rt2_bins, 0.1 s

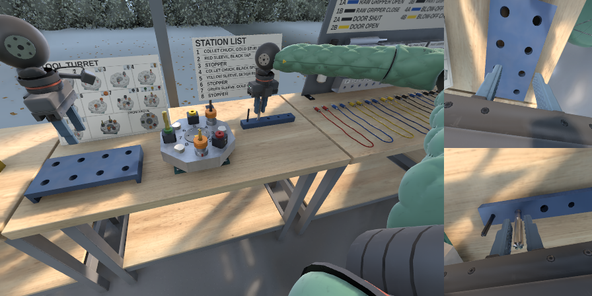R 699 -469 76, 0 0 -100, -9 -100 0, 21. L 650 152 175, 1 0 -100, -99 17 -1, 51. Base. Camera 138 -37 459, 69 -31 -65, -41 -91 0

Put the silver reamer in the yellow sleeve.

0 128 128 128 128 128 128 254 128 128 128 128 128 128 137 128 128 128
